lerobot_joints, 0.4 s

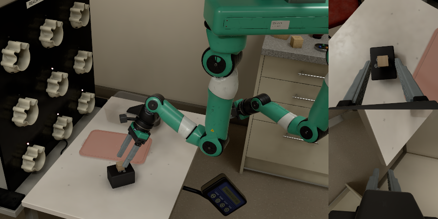R joints -31 1 94 0 -47 -90, 394 39 63, 64 39 -66, 56 34 75, 18. L joints 56 -8 126 157 97 43, 86 496 99, -14 48 -87, 96 28 0, 50. Torso joints 259. Base. Camera -1060 532 1040, 83 -13 -54, -13 -99 4
{"right_j1.pos": -31.2, "right_j2.pos": 1.4, "right_j3.pos": 94.3, "right_j4.pos": 0.0, "right_j5.pos": -46.7, "right_j6.pos": -90.0, "right_grip.pos": 23, "left_j1.pos": 56.4, "left_j2.pos": -7.8, "left_j3.pos": 125.5, "left_j4.pos": 157.4, "left_j5.pos": 96.8, "left_j6.pos": 42.9, "left_grip.pos": 62, "t1.pos": 259.0, "forward.pos": 0.0, "left.pos": 0.0, "turn_left.pos": 0.0}

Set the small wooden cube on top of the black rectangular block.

{"right_j1.pos": -31.2, "right_j2.pos": 1.3, "right_j3.pos": 94.3, "right_j4.pos": 0.0, "right_j5.pos": -46.8, "right_j6.pos": -89.9, "right_grip.pos": 23, "left_j1.pos": 42.4, "left_j2.pos": -7.4, "left_j3.pos": 143.1, "left_j4.pos": 142.3, "left_j5.pos": 110.6, "left_j6.pos": 42.6, "left_grip.pos": 62, "t1.pos": 258.9, "forward.pos": 0.1, "left.pos": 0.0, "turn_left.pos": 0.0}
